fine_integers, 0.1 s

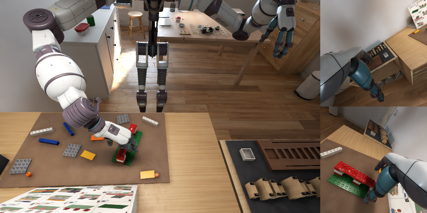R 800 -158 97, 0 0 -100, 29 96 0, 70, tips 21 -4 154, 22 118 156, 9 54 92. L 455 544 412, 0 0 -100, -100 0 0, 119, tips 21 13 152, 30 -130 154, 6 -130 154. Base. Camera 1140 -51 748, -66 9 -74, 6 100 6
79980,-15844,9730,4680,31057,61,7039,2143,-434,15415,2167,11845,15597,864,5444,9172,45459,54420,41161,-22204,22225,-23,11900,2136,1349,15194,2989,-12961,15359,574,-13013,15447,0,0,0

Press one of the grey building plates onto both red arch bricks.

79966,-15850,9674,4681,31062,58,8497,2175,-1372,15238,2148,12952,15279,865,5429,9326,45462,54419,41124,-22206,22227,-17,11900,2137,1349,15194,2989,-12961,15359,574,-13013,15447,9,-2,0
